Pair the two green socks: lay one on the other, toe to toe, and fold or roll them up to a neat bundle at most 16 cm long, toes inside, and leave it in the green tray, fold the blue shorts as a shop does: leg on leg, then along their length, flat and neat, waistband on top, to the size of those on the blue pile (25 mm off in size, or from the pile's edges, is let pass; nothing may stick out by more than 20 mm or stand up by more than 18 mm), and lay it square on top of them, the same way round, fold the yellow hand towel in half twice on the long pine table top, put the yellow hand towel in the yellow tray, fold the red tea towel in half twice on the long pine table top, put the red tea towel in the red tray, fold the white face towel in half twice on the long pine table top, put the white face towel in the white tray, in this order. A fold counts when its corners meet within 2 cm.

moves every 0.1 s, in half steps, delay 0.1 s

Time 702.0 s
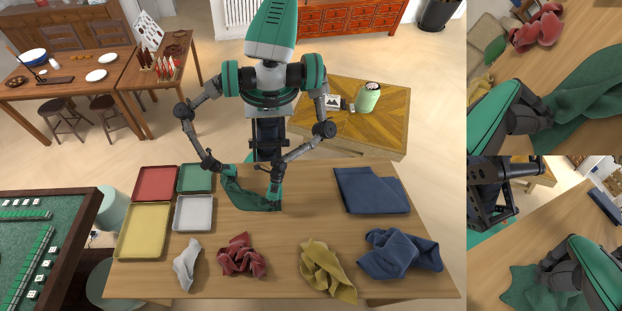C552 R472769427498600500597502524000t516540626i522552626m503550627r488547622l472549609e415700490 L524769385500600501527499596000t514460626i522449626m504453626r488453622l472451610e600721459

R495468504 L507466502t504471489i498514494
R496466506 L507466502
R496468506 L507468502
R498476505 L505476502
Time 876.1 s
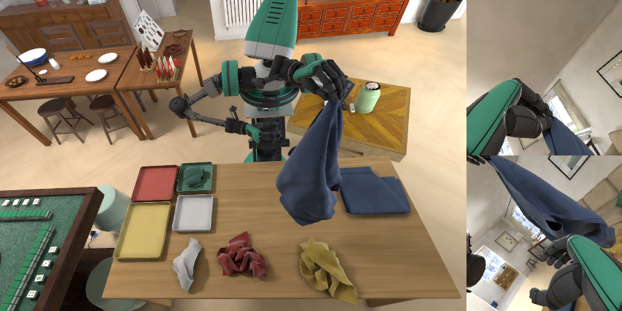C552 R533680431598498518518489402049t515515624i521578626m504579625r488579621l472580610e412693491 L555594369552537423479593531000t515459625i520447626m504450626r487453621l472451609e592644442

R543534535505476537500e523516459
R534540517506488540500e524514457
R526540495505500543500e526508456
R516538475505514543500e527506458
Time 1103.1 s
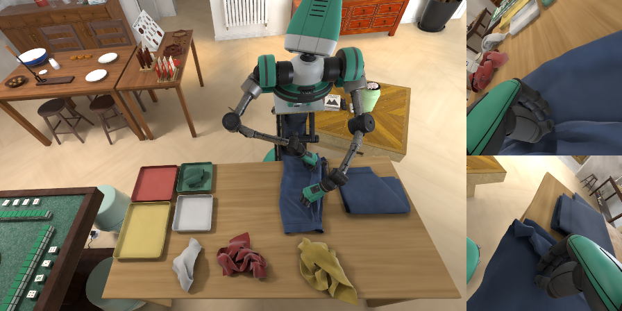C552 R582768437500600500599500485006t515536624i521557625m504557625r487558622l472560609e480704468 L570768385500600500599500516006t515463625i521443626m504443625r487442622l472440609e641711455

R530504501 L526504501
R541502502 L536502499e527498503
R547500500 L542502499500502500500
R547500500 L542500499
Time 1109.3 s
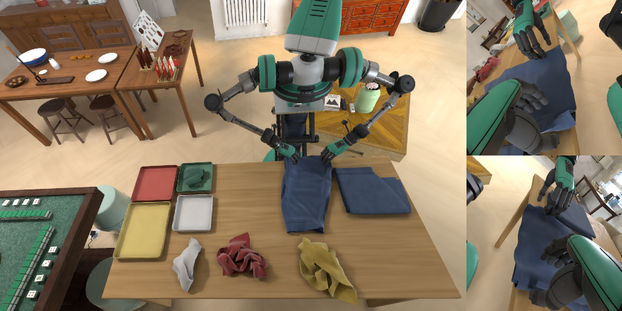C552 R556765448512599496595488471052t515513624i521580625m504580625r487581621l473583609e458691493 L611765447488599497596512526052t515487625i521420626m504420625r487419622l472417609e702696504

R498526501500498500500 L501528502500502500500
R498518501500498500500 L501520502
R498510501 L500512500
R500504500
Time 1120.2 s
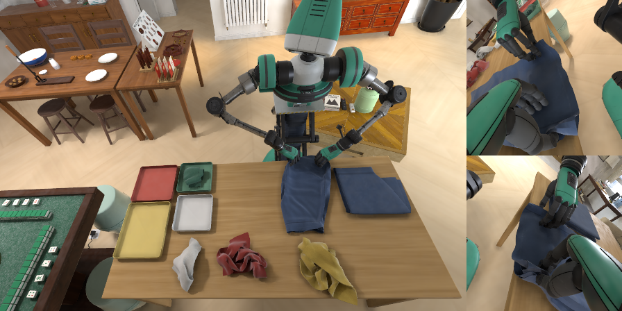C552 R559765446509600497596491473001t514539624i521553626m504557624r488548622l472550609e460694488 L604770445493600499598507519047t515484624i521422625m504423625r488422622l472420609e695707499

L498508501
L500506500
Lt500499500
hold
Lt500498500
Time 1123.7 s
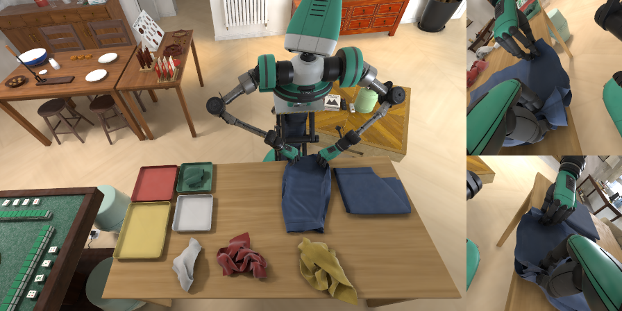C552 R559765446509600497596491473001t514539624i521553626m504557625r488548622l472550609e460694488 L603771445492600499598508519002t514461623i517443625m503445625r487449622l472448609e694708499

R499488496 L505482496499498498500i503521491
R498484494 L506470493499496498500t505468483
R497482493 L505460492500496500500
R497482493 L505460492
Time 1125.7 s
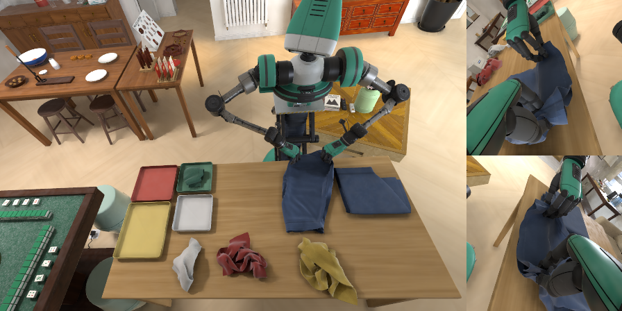C552 R558754440508600498595492471001t514539624i522552626m503558625r488548622l472549609e460690487 L604754439493600499596507526002t514460623i516442625m504445625r487448622l473449609e696704496

R494454438504502500500 L497454439504498500500
R496458431504500500500r500499500 L498458430504500500500
R496470427504500500500 L498468426504500500500
R495480425504500499500 L499480423503500501500
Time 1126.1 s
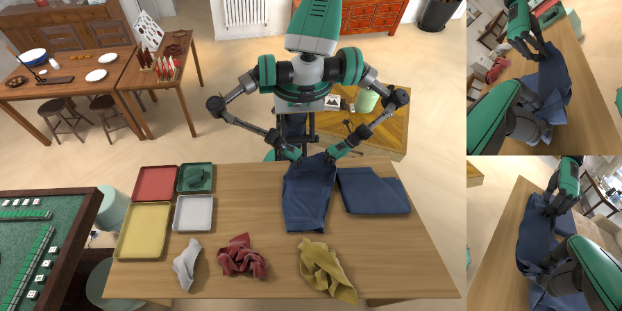C552 R557744428508600501595493469001t514539624i522552626m503558625r488548622l472549609e462689481 L603745427492600502596507527002t514460623i516442625m504445625r487448622l473449609e692705487

R497488422504500499500e528502460 L498488422503500501500
R496494420504500499500 L498492420503500501500
R496502420 L498500420504500500500
R495512423502500499500 L498510422
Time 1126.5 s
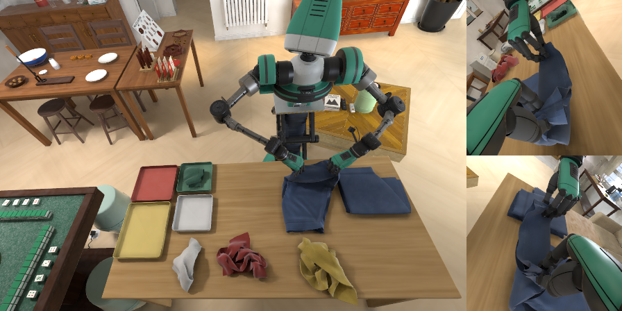C552 R557741412509600504595493470001t514539624i522552626m503558625r488547622l472549609e468690472 L602742411491599505596507527002t514460623i516442625m504445625r487449622l473449609e683708476

R495522425504500499500 L499522423503500501500
R496528427504500499500 L499530428503500501500
R496538431504500500500 L498538432503500501500
R495548436 L500546436502498499500
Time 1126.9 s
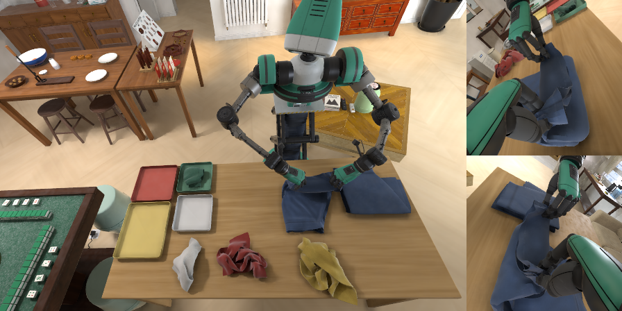C552 R556745396510599507595492470001t514539624i522552626m503558625r488547622l472549609e478693464 L602746395490599508596507527002t514460623i516442625m504445625r487449622l473449609e672708466

R495556442502500499500 L498554443502498499500
R495560453502502499500 L497560452503500501500
R496560465502502499500e548514480 L497558465503500501500
R496552478503500501500 L498550477502500499500
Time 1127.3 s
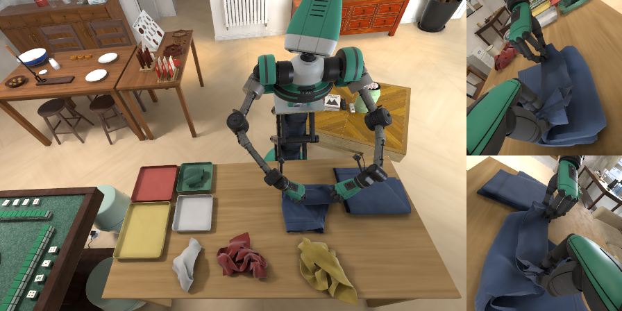C552 R555756384511599510595493470001t514539624i522552626m503558625r488547622l472549609e490698457 L601757383489599511596508528002t514460623i516442625m504445625r487449622l473449609e660708459

R496536489 L500536487
R496524495 L500524496
R497512497 L501512497
R500506500500500500500 L500504500
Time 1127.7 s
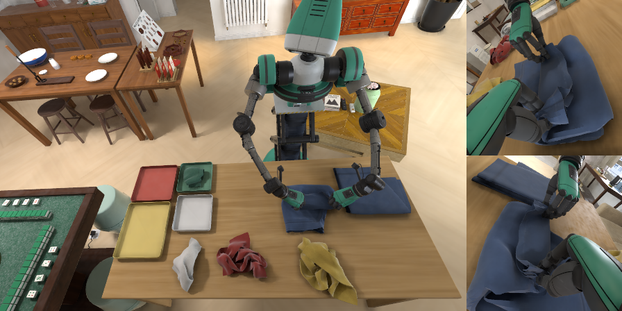C552 R555764381511599512595493470001t514539624i522552626m503558626r488547622l472549609e496700455 L601765380489599513596507528002t514460623i516442625m504445625r487449622l473449609e654708456

hold
hold
hold
R497494503 L501494502
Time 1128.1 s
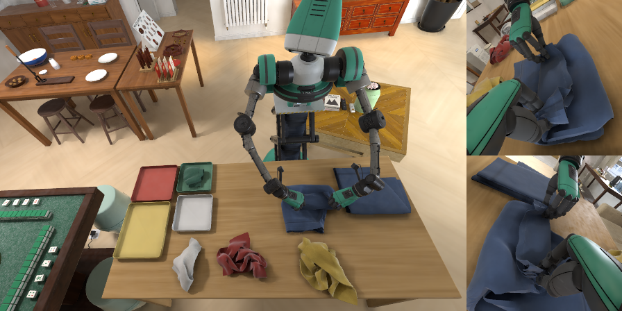C552 R555765381511599512595493470001t514539624i522552626m503558625r488547622l472549609e497700455 L601765380489599512596507528002t514460623i516442625m504445625r487449622l473449609e654708456

R498488505 L500488506
R498478511 L500478513
R501468519 L503468518
R499458526 L502460527
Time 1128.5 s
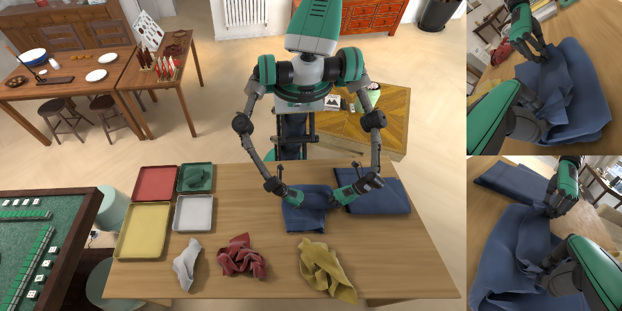C552 R555762382511599512595493470001t514539624i522552626m503558626r488547622l472549609e495699456 L600762381489599512596507528002t514460623i516442625m504445625r487449622l473449609e656709457

R499454532498502501500 L502456533
R499454539 L502456540500500500500e549498522
R499456543498500501500 L503458544497500499500e550496524
R499460548496500501500 L501460549497500497500
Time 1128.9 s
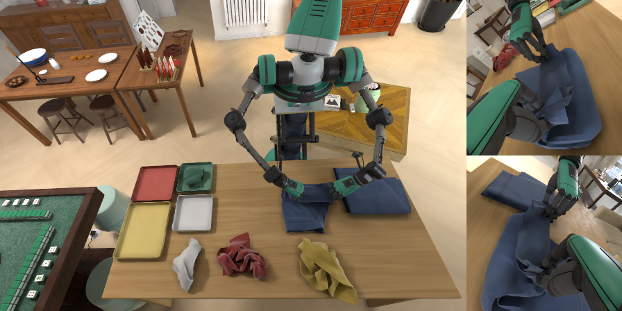C552 R555753390511599510595493469001t514539624i522552626m503558626r488547622l472549609e485697460 L601753389489599511596507528002t514460623i516442625m504445625r487449622l473449609e664709461

R500460551494500502500e453476528 L500460551495500498500
R501470555494500502500e455478529 L501470555496500500500
R501478553 L501480555497500499500
R500496545 L502498546
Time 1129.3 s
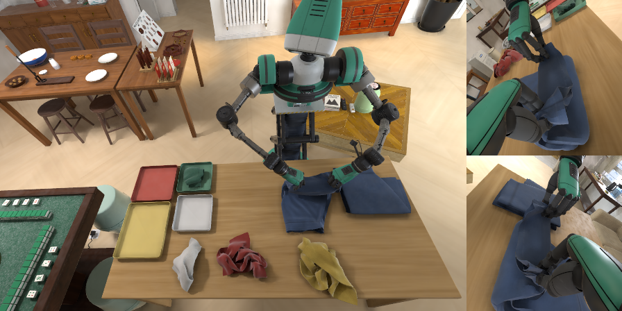C552 R555746400509599506595493470001t514539624i522552626m503558626r488547622l472549609e476693466 L601746399490599507596507528002t514461623i516442625m504445625r487449622l473449609e674709468

R499514530 L501514532
R497528499506500498500 L500526496505500502500
R497534465507500497500 L503532463510500503500
R497538448507500497500 L502538448
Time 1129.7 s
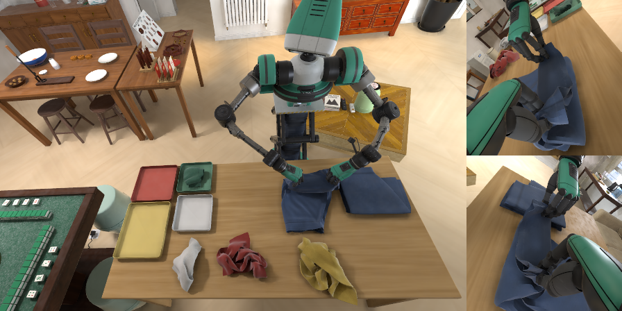C552 R555749403510599508595493469001t514539624i522552626m503558626r488547622l472549609e473693469 L601750402490599509596507528002t514460623i516442625m504445625r487449622l473449609e677710471

R500540449 L502540448504500500500
R499542458503500501500 L500540455
R499542464 L499540464
R500538470 L500538470
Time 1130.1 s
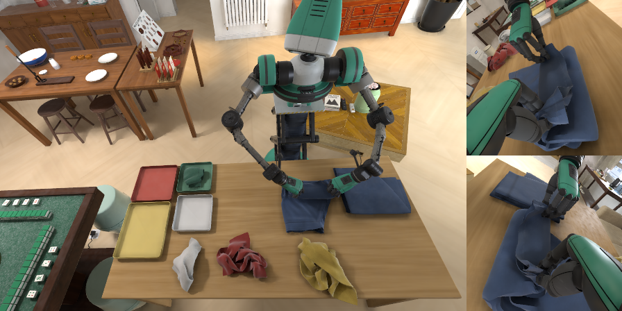C552 R555758393511599512595493470001t514539624i522552626m503558626r488547622l472549609e482698463 L600758392489599512596507528002t514461623i516442625m504445625r487449622l473449609e668711465

R500532477 L502534476
R498524484 L502524482
R499516492 L500516489
R500506496
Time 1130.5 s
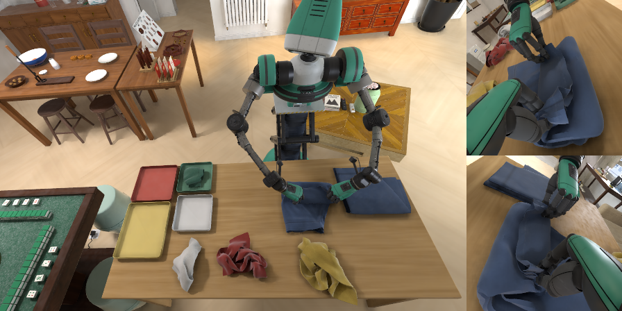C552 R555764389511599512595493470001t514539624i522552626m503558626r488547622l472549609e488701460 L600765388489599512596507528002t514461623i516442625m504445625r487449622l473449609e662712462

L502502499
hold
R498500501
hold
Rt505531485i497480491m501491496r500502500l500502500 Lt505471486i504520492m501508496r500501500l499499500
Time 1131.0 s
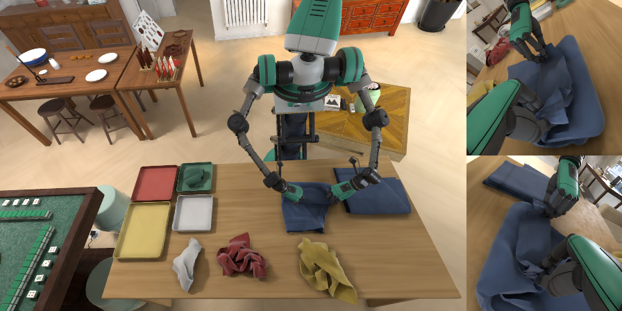C552 R555765388511599511595493469001t514539624i522552626m503558625r488547622l472549609e489701460 L601765388489599512596507528002t514461623i516442625m504445625r487449622l473449609e662712462

R500500500t503515493i498494497m501500498r499508500l499507501 Lt503487494i504509496m500499498r500493500l498491501
Rt502493499i499511499m501510499r499518501l498519501 Lt500508500i502493499m500488500r500484500l499486501
Rt501483501i499518500m500513500r500521500l500519500 Lt497516501i498486500m500486500r500479501l499483500
Rt502479501i500519498m500513500r501517500l500515499 L500500500t498520502i498486500m500485501r500486499l501486499
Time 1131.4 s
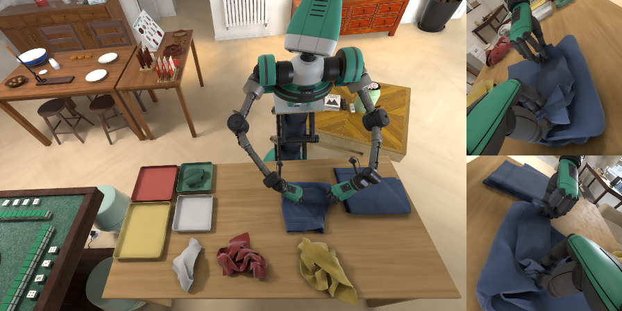C552 R555765388511599511595493469003t514540623i521555626m504561625r487554622l471556610e489701460 L601765387489599512596507528005t517461623i522441625m504441625r487442622l471442610e662712462

Rt500485501i500513499m500507500r501510499l501507499 Lt499514501m500492500l501493499
Rt500495500i500504499m500502500l501506499 Lt500505500i499497500m500497500l501494499
Ri500499500
Lt500499500
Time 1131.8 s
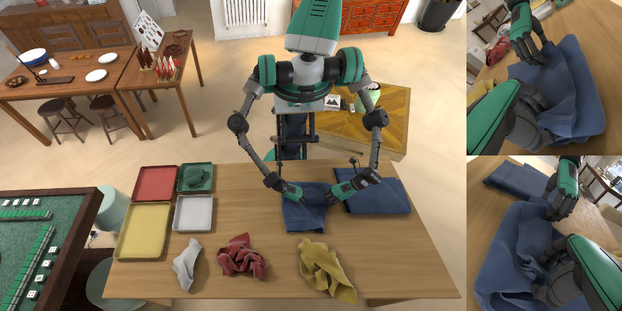C552 R555765388510599511595493469037t515521624i521573625m504572625r488572622l472571609e489701460 L601765387490599512596507528036t515479624i520428625m504428625r487429621l472429609e662712462

Rt500501500
hold
R500500500 L502500499
R497500499
L503498497
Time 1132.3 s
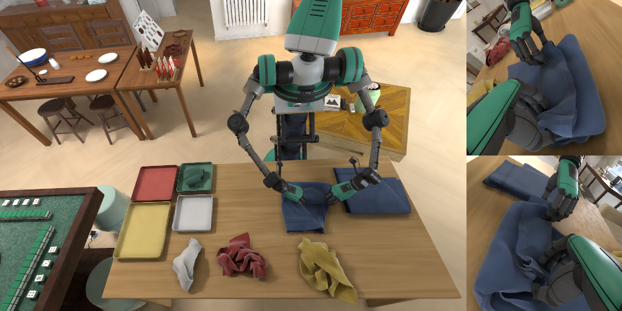C552 R555765388510599511595493469034t515522624i521571625m504572625r488572621l473574609e489701460 L601765387490599512596507528035t515478624i521428626m504428625r487429621l472426609e662712462

R497498499
R497498499 L504500499
R497500499 L504500499
R497500497 L504500499
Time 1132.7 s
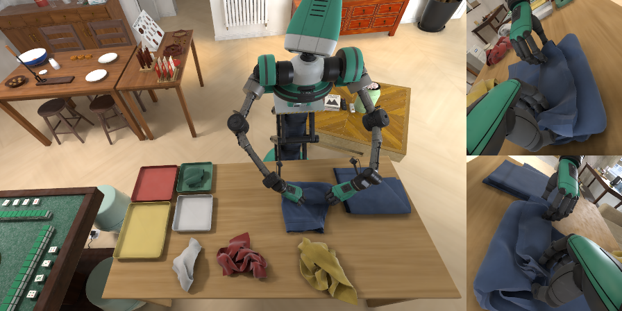C552 R554765388510599511595493469034t515522624i521571625m504572625r488572621l473574609e489701460 L601765387490599512596507528035t515478624i521428626m504428625r487429621l472426609e661712462

L503498497
R497498499
hold
hold
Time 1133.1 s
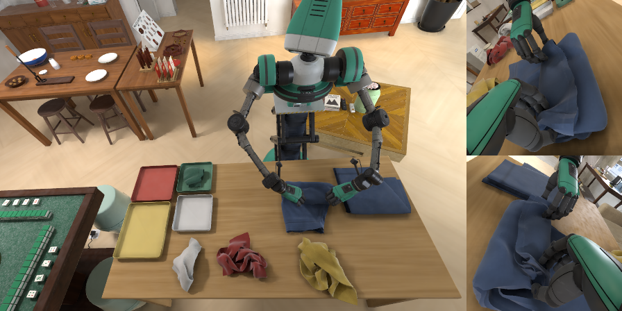C552 R553765388510599511595493469034t515522624i521571625m504572625r488572621l473574609e489701460 L602765386489599512596507528035t515478624i521428626m504428625r487429621l472426609e661712461

R500500500
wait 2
R497492497497500499500 L505494496
R493484492496502500500e491486499 L508484493497498499500
R489470487494506502500e485480499 L512470487495494498500
R486458486494508502500e479478501 L516460486493492498500
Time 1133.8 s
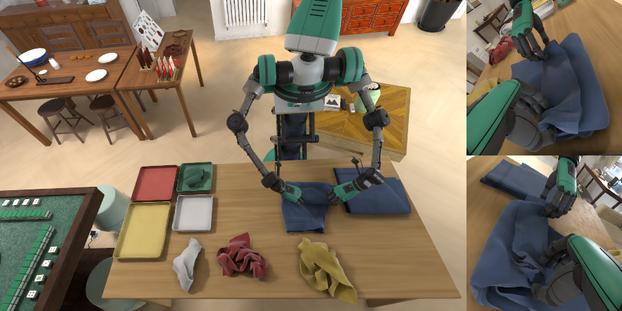C552 R552763386511599509595493468034t515522624i521571625m504572625r488572621l473574609e488700460 L603763385490599510596507529035t515478624i521428626m504428625r487429621l472426609e662711461

R484454491493512503500 L517454494491486499500
R485454501493518503500 L514452503491482499500
R483452513493524503500 L511454517491476499500
R481456524492528501500 L507456525493472498500
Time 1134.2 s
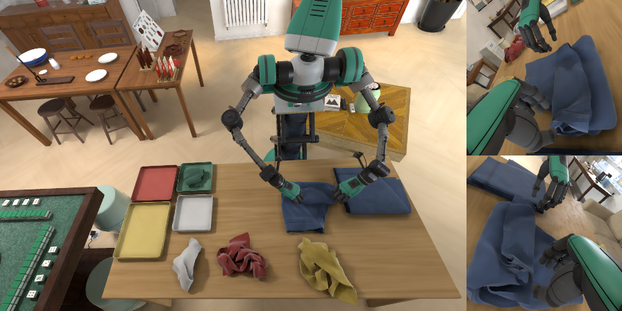C552 R549753385509600503591493459034t515522624i521571625m504572625r488572621l473574609e482695462 L606754384490599503592508539035t515478624i521428626m504428625r487429621l472426609e668710464

R484462532492532501500 L506462532493470498500e553490538
R486468537494532500500 L502468533493468498500
R491476538494532500500 L498478535494468500500
R492488537496532500500 L496488534496468501500
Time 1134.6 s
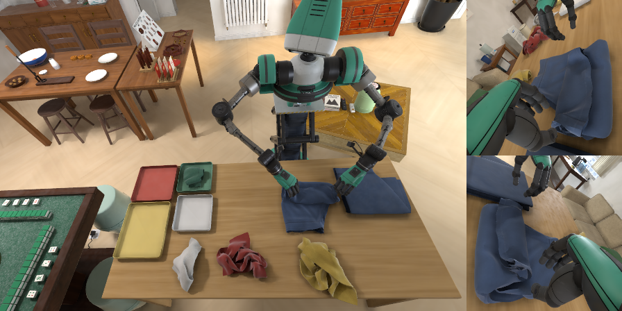C552 R546746391508600495579490439034t515522624i521571625m504572625r488572621l473574609e470690470 L607746390492600495581510558035t515478624i521428626m504428625r487429621l472426609e679708472

R494494536496530500500 L494494534496470501500
R496498536496530500500 L492498535496470501500
R499500539497530497500 L491500538496470501500
R500500540497530497500 L491500540496470501500
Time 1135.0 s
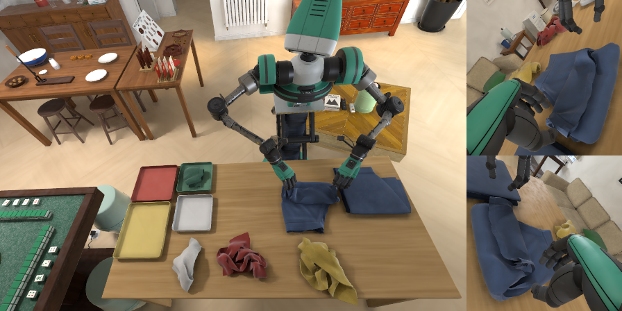C552 R545744399507599489563487424034t515522624i521571625m504572625r488572621l473574609e464688478 L606745397492599490565512575035t515478624i521428626m504428625r487429621l472426609e684709479

R503500542497530497500 L490500542496470501500
R505500541497530497500 L489500545497470503500
R506500538497526497500 L488500541497474503500
R504500533497522499500 L489500534497480503500
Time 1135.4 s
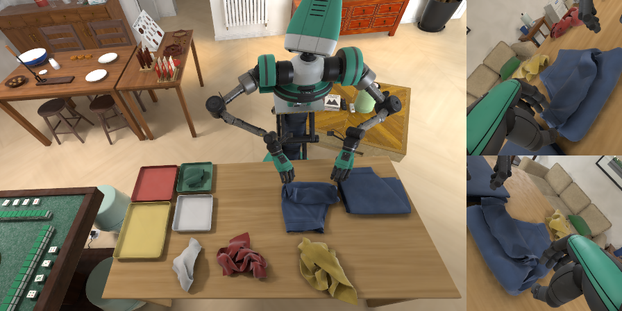C552 R545744408506599485545484412034t515522624i521571625m504572625r488572621l473574609e461690483 L604745406493599486547516587035t515478624i521428626m504428625r487429621l472426609e686712485

R504502522499514498500 L491500522499486503500
R503500514499508498500 L496500512501490502500
R502500506500504500500 L498498505
hold
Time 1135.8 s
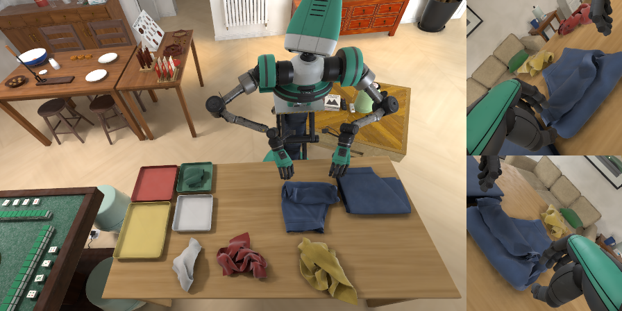C552 R546745412506598483536482408034t515522624i521571625m504572625r488572621l473574609e461691486 L602745411493598484538518591035t515478624i521428626m504428625r487429621l472426609e685715488

hold
L500500500
R501500502t500502500i500499500m500498500r500498500l500497500 Lt500497500i500503500m500503500r500502500l500504500
R505502502500504500500t500508500i500493500m500492500r500492500l500491500 L498502501500498500500t500491500i500509500m500508500r500508500l500509500
R511504502499506498500t500511500i500490500m500488500r500488500l500488500 L498506501498494501500t500488500i500513500m500512500r500511500l500513500
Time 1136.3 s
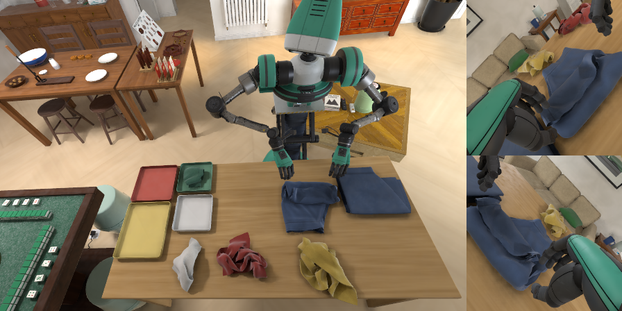C552 R546745412506598483536482408034t515522624i521571625m504571625r488572621l473574609e461691485 L602745411493598484538517591034t515478624i521429626m504429625r487429621l472426609e685715488

R522510502497512499500t500511500i500489500m500488500r500488500l500489500e515516482 L496512501496488500500t500489500i500512500m500511500r500511500l500511500
R532516505496516500500t500502500i500499500m500499500r500495500l500496500 L493516503496484500500t501492498i500505498m500502499r500506500l500505500
R541520506496522500500t501513496i500494498m500497498r500496500l500497500 L491520503496478501500t500499500i500503500m500501500r500501500
R543524505496524500500t500502500i500497500m500498500 L490524502494476502500t500498499i500502499m500501500r500501500l500501500
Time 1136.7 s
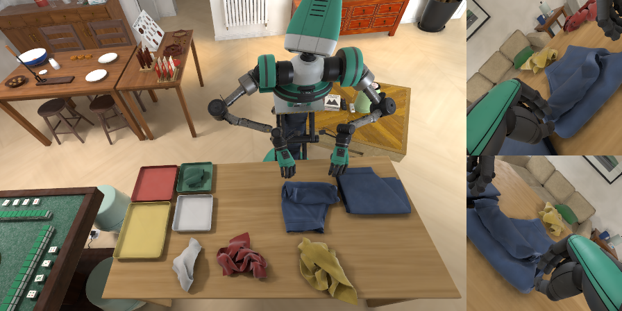C552 R551747412505598481528480406012t515533624i521561625m504560625r488560622l473561609e464695482 L602747411494598482531519593009t515465624i521442625m504441625r487441621l472439609e682718489

R544526505494524500500t500506498i500496499m500497499 L492526501494476500500t501487496i500509498m500506499
R541526502494522500500t501513495i500493498m500495499 L492524501496478500500t500500501i500501500m500502500e474524505
R537524501496520500500t499498502i500499501m500499501 L493524503496480500500t500497500i500501500m500501500e475520503
R532524501496518500500t500503499i500498500m500499500 L494524500496482500500t501490496i499505498m500503499
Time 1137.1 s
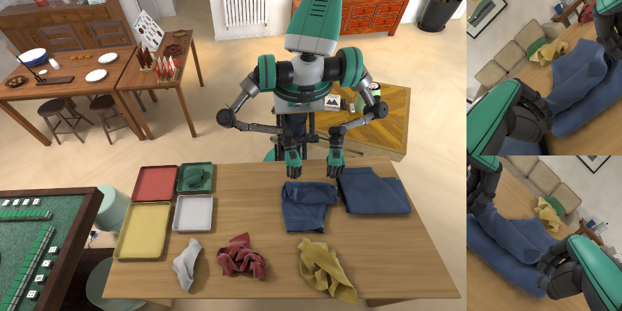C552 R559752413502597477511477403001t516541622i521556624m504558624r488558622l473560609e474706476 L600752411497597477514523596000t516458622i521446624m504443624r487441621l472440609e677724491

R527524498496514500500t499491503i500503501m500501501 L494524500496486501500t500503501i500498501m500500501
R520524497497510499500t500496501i500501500 L492522501498490501500
R513522495498508501500i500502501 L494524502498492501500m500498501
R509522495t500498501 L496522500
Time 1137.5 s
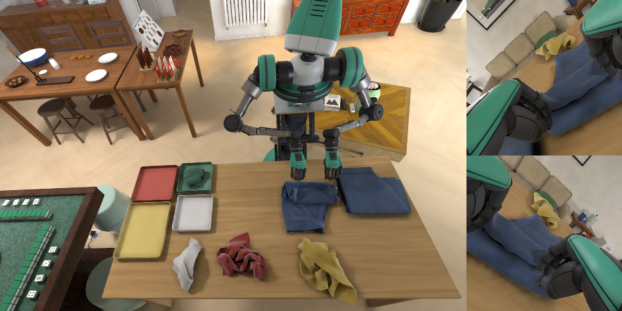C552 R565757412500597474501474403004t515538623i521557625m504557625r488558622l473560609e482713474 L599757411499597475503525597002t515461624i521444625m504443625r487442621l472440609e672728493

R504522494 L499522496
R502524493 L500522494
R501522491e503500497 L501522491
R500518489 L500520489
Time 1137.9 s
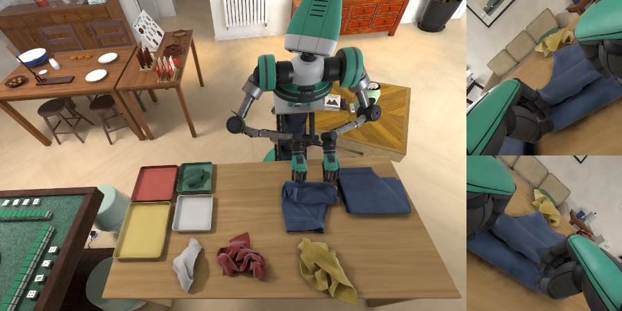C552 R566762411499597474499474403006t515536624i521558625m504557625r488558622l473560609e485715474 L598762410499597474502526597006t515464625i521443626m504443625r487442621l472440609e671729494

R500512487 L500514487
R500510487 L501508485
R497506482 L502504482
R499504479 L501504480
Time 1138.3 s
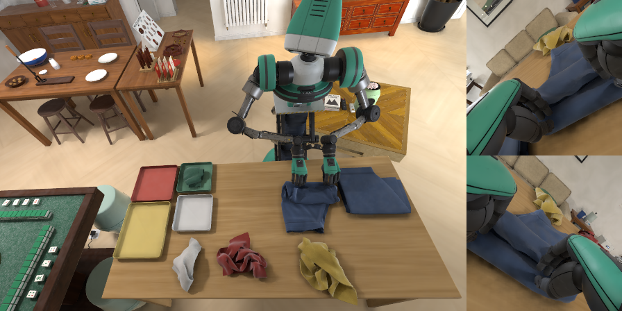C552 R566765408499597474499474403006t515536624i521558625m504557625r488558622l473560609e486715473 L598766408499597474502526597006t515464625i521443626m504443625r487442621l472440609e670730493

R500502477 L500504477
R499502475 L499502475
R498502473 L499502475
R500502472 L498504473
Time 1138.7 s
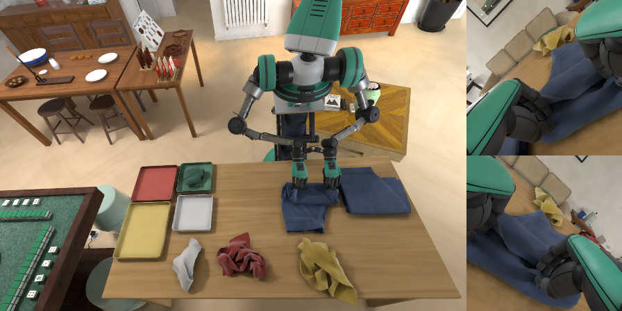C552 R566766404499597474499474403007t515536624i521558625m504557625r488557622l473560609e487715471 L598766403499597474502526597006t515464625i521443626m504443625r487442621l472440609e668730490

R500504470 L500502470
R501504470 L499502468
R501504468e510492486 L501504468e490494478
R498502467t500501500 L500502466e492494478
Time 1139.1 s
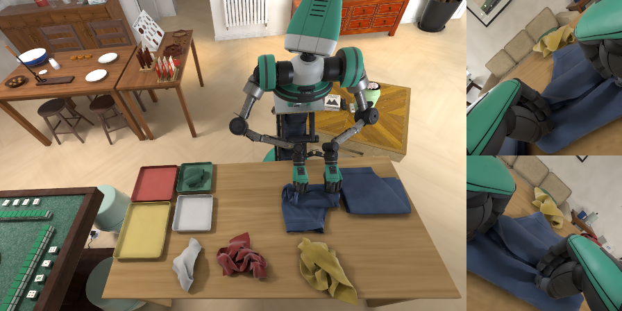C552 R566767397499597474499474403006t515536624i521558625m504557625r488557622l473560609e489715470 L598767397499597474502526597006t515464625i521443626m504443625r487442621l472440609e665730487

R498502467 L500502466e488496479
R500502466 L500502466t499499500e486496480
R500500466499500498500 L500500466
R499500464 L499500464
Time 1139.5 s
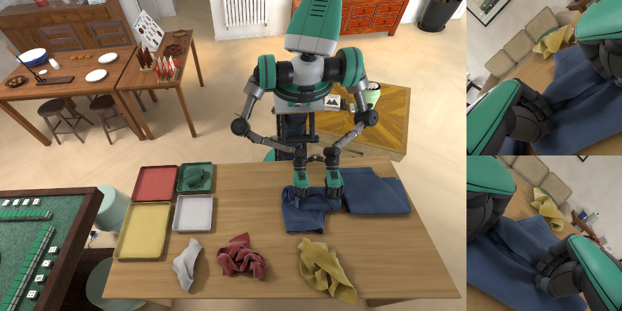C552 R566768390499597474499474403006t515536624i521557625m504557625r488557622l473560609e492713467 L598768389499597474502526597007t515464625i521443626m504443625r487442621l472440609e663729483

R499502464 L499502464t500499499
R499500464 L499500464
R499500468 L499500468
R500500472 L501500474
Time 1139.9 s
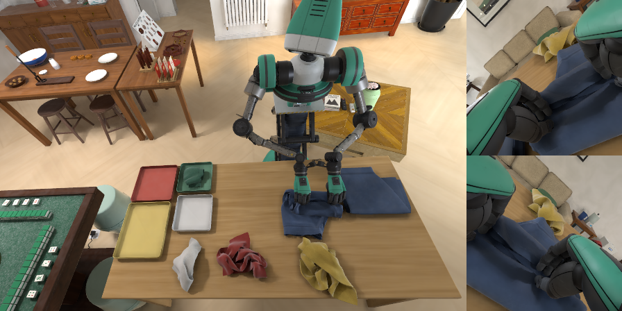C552 R566768383500597474499474403006t515536625i521557625m504557625r488557622l473560609e495713464 L598768382499597474502526597006t515463624i521443626m504443625r487442621l472440609e659727478

R499500481 L502500482
R500500489 L500498489
R500500496 L500500494
L499500498
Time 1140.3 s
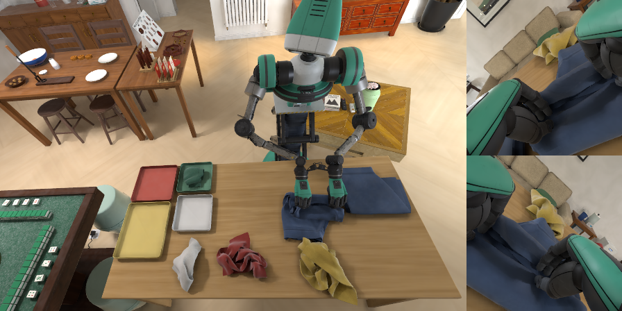C552 R566768378499597474499474403006t515536625i521557625m504557625r488557622l473560609e496712463 L598768377499597474502526597006t515463624i521443626m504443625r487442621l472440609e658727476

hold
Lt500500501
R500500500
R501500502 L501500502
R500500504 L500500506
R499500509t501501499 L500500511
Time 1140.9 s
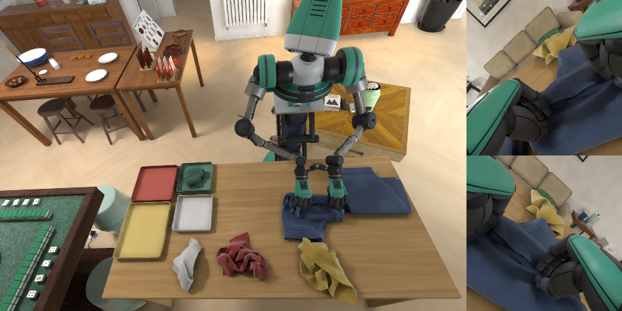C552 R566768378500597474499474403006t515536625i521557625m504557625r488557622l473560609e497712463 L598768377499597474502526597006t515464625i521443626m504443625r487442621l472440609e658727476

R499500515 L499500515
R499500520 L501500519t500501500
R500500522 L500500523
R500500523t500499500r500499500l500498500 L501500525
